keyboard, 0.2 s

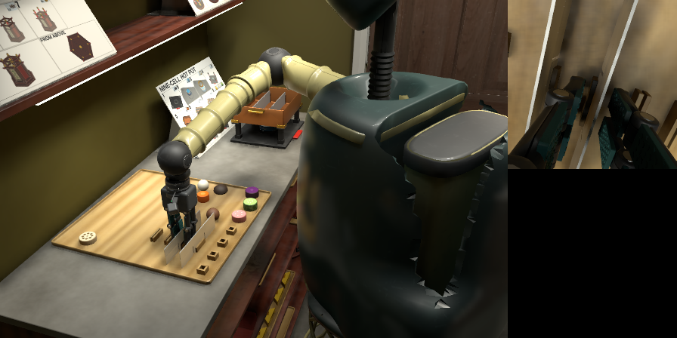R -216 787 1104, 0 100 0, -93 0 37, 26. Base. Camera 828, -1 47 88, 100 3 0

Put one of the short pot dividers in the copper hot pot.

> x26
